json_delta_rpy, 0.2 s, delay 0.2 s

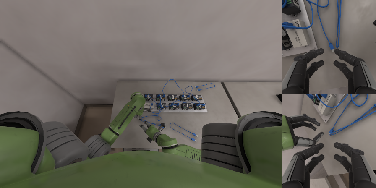R 229 -30 132, 51 43 -75, -50 -56 -66, 26, tips 18 -21 147, 18 21 147, -18 21 147, -18 -21 146. L 339 10 93, 0 -3 -100, -97 25 -1, 27, tips 19 22 147, 18 -21 147, -18 -21 146, -18 21 147. Base. Head 0 60. Camera 97 -1 839, 50 0 -87, 0 -100 0

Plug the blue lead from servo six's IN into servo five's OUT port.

{"left": {"position": {"x": -7.0, "y": 5.7, "z": -13.5}, "rotation": {"roll": 1.4, "pitch": -0.1, "yaw": 11.7}, "grip": 0.22}}
